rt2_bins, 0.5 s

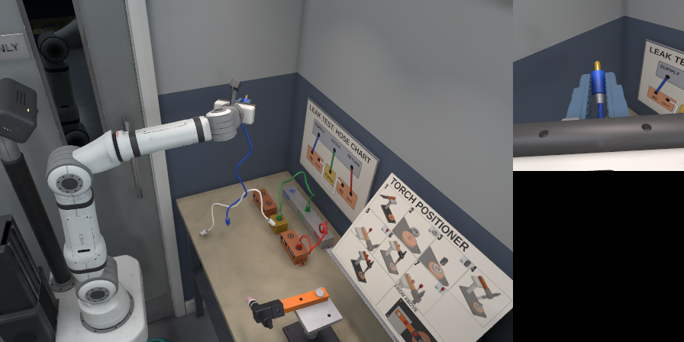R 559 192 1396, 51 83 -23, 85 -52 -1, 15. Camera 261 -825 1975, 25 74 -62, 95 -30 4

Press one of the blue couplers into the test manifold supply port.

0 148 85 127 128 128 57 255
